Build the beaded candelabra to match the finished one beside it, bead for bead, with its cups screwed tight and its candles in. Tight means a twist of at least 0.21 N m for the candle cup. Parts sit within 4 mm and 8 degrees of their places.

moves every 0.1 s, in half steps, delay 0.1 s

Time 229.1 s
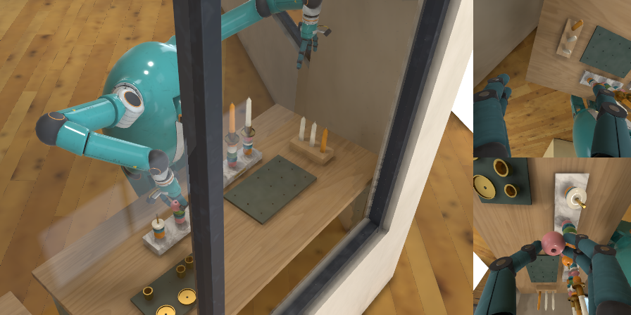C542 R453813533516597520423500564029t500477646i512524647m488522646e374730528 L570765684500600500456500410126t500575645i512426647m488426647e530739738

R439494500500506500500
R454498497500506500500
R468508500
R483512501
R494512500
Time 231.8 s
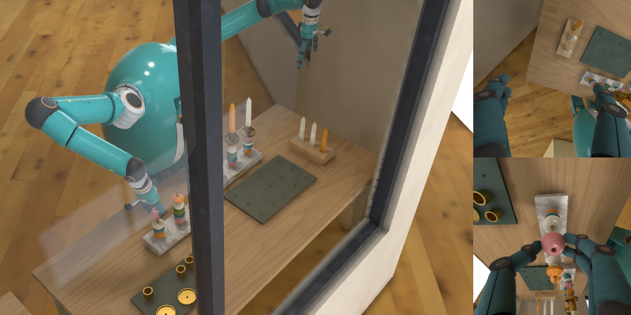C542 R438823533517597519426500568030t500477646i512525647m488522646e367725536 L570765684500600500456500410126t500575645i512426647m488426647e531740738

R498512499t500510497m500494498
R498512499
R499512497
R499512497
R500510500
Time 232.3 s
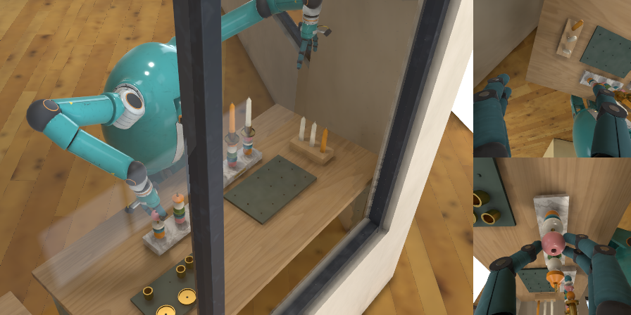C542 R438826533517597519426500568029t500477645i512525647m488522646e368726535 L570765684500600500456500410126t500575645i512426647m488426647e531740738

R500510500
R498512499
R499512497t500507498i500494498m500496499
R500512500
R500510500t500508498i500493498m500495499
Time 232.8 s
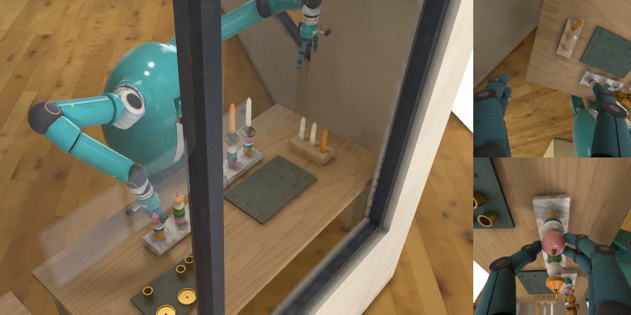C542 R438829533517597519426500568029t500477645i512525647m488522646e369727533 L570765684500600500456500410126t500575645i512426647m488426647e531740738

Rt500507498i500494499
Rm500496499
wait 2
R500502500t500503499i500497499m500498499
Rt500499500i500499500m500499500
Rt500498500i500502500m500501500
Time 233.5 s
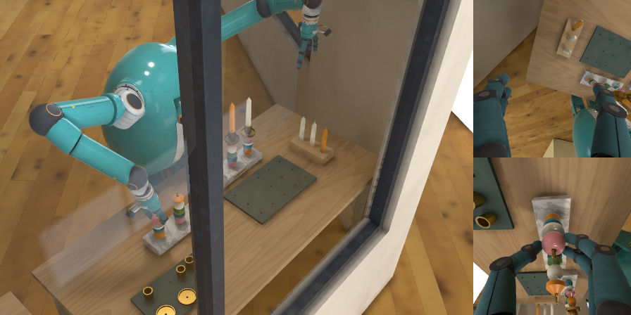C542 R438831533517597519426500568030t500477646i512525647m488523646e370728532 L570765684500600500456500410126t500575645i512426647m488426647e531740738

Rt500497500i500503500m500503500
Rt500497500i500504500m500504500
Rt500492500i500508500m500508500
Rt500485500i500513500m500514500
Ri500510500
